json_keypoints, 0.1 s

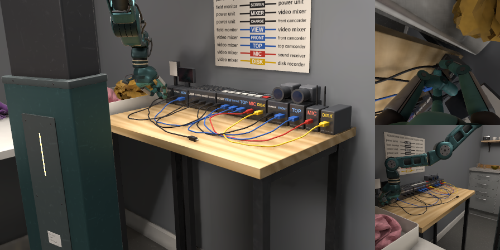R 571 246 39, 58 -14 -80, 78 -19 60, 21, tips 0 29 106, 11 6 154, -12 7 154. Base. Camera -724 -786 355, 79 55 -26, 56 -83 -5
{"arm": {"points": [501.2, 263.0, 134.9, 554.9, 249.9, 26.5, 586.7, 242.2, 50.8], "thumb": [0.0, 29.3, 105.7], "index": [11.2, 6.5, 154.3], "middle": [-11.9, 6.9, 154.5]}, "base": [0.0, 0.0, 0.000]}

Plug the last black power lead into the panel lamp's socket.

{"arm": {"points": [502.2, 264.3, 136.9, 560.6, 248.7, 32.4, 580.7, 243.4, 47.6], "thumb": [0.0, 29.2, 106.1], "index": [-1.9, -1.0, 146.9], "middle": [3.1, -1.1, 146.6]}}
